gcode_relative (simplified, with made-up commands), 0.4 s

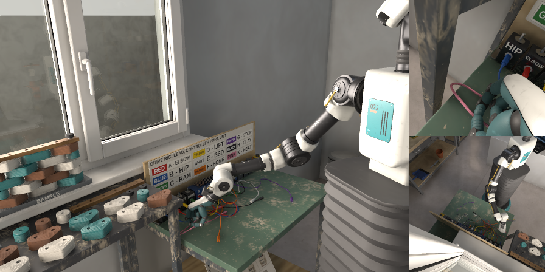R 498 -426 31, 16 25 -96, 68 -73 -8, 0, tips 18 45 107, 20 54 107, 7 45 62, -10 43 56, -22 42 51. Base. Camera 783 697 783, -27 -91 -30, -95 30 -4

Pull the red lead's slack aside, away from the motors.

G91 G1 X-9.9 Y39.6 Z2.2 A4.3 B0.6 C0.9 S0.0
